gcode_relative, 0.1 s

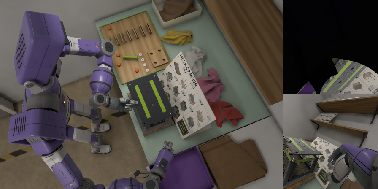R 516 -260 235, 14 53 -84, 60 63 50, 34, tips 15 23 124, 24 71 125, 6 71 125, -10 40 66. L 397 -5 201, 100 -9 -4, 3 -5 100, 0, tips 16 -38 123, 24 -52 125, 6 -51 125, -10 -43 56. Base. Camera 454 -413 1414, -2 35 -94, 100 -8 -5

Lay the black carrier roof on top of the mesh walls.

T1 G91 G1 X0.0 Y0.0 Z0.0 A0.0 B0.0 C0.0 S33.7
T2 G91 G1 X0.1 Y-0.2 Z-1.3 A0.0 B0.0 C0.0 S0.4
